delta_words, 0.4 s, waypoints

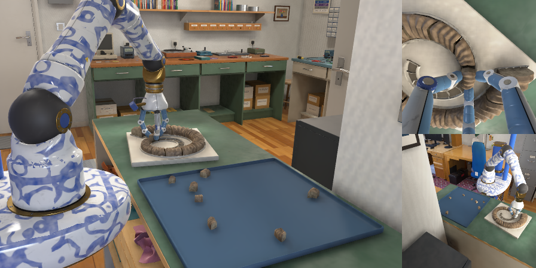R -152 400 1182, -1 100 0, -32 -1 95, 24, tips 0 -21 147, 18 10 147, -17 10 146. Base. Camera 441, 1 32 95, 100 -2 0

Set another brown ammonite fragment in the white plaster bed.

R left 2 down 6 near 2 ccw 2 close 15t500501500i499499500m500499500 B500500500
